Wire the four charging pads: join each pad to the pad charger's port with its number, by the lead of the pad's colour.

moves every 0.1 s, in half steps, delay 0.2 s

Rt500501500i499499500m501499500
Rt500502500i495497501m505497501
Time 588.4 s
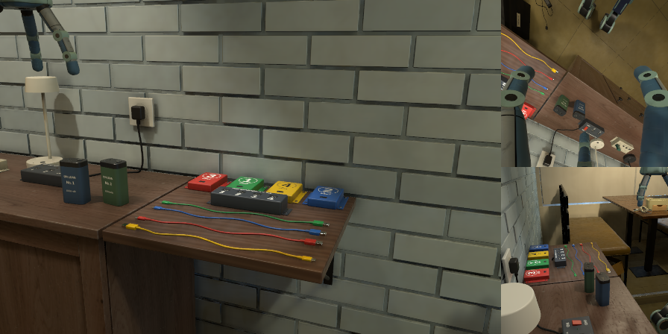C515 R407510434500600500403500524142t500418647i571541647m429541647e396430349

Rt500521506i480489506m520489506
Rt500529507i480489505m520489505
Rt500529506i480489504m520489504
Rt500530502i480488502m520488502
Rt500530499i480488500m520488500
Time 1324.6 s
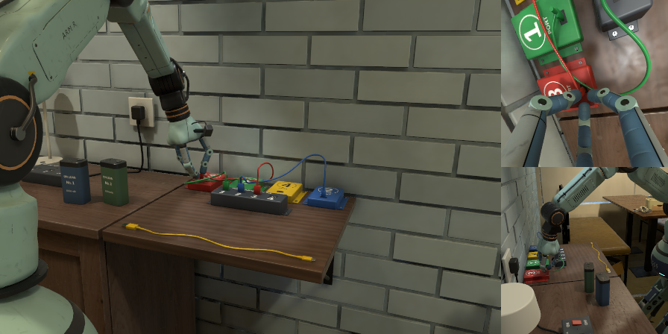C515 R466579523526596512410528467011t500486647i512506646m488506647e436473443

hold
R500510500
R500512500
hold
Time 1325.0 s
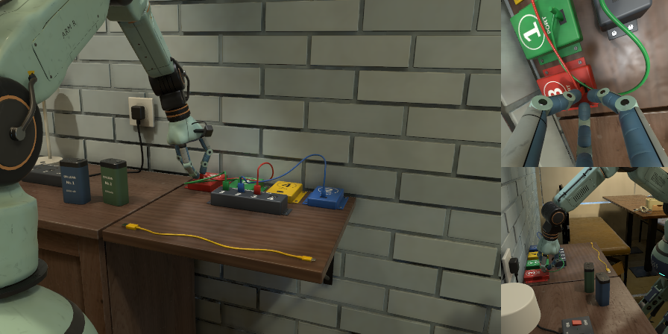C515 R466579523525596512410528467011t500486647i512506646m488506647e436472443

R500514497t500501500
hold
hold
hold
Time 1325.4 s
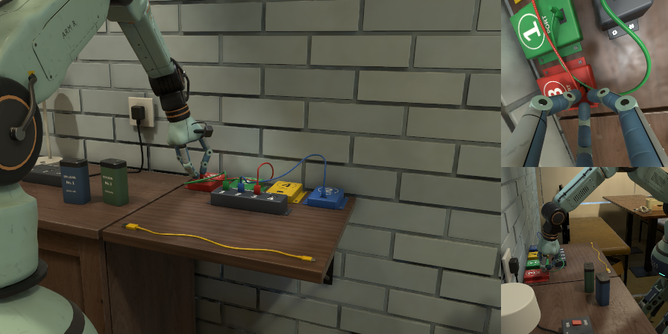C515 R466580523526596512410528467011t500487647i512506646m488506647e436472443

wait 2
R502514497
hold
R502514497
hold
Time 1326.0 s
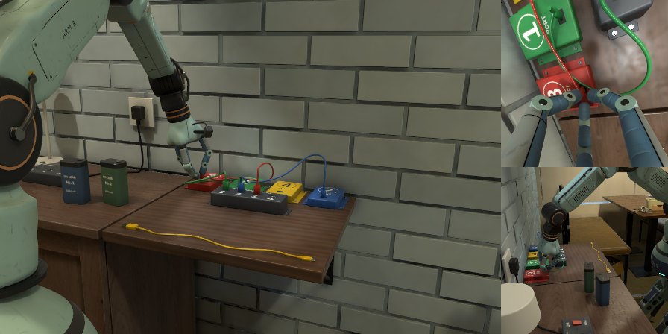C515 R466580522526596512410528467010t500487647i512506646m488506647e436473443

hold
hold
R501512498t500499500
hold
R501514498
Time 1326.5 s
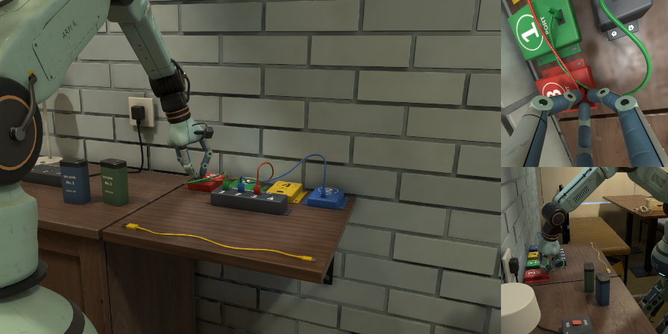C515 R466580522525596512410528467010t500488646i512506646m488506647e436473443

R501514498t500499501
hold
hold
hold
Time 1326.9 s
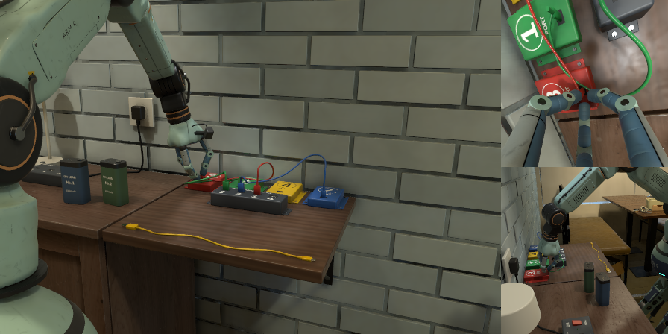C515 R466581522526596512410528467011t500487646i512506646m488506647e436473443

R501514498t500500502
hold
R501516498
R500518497
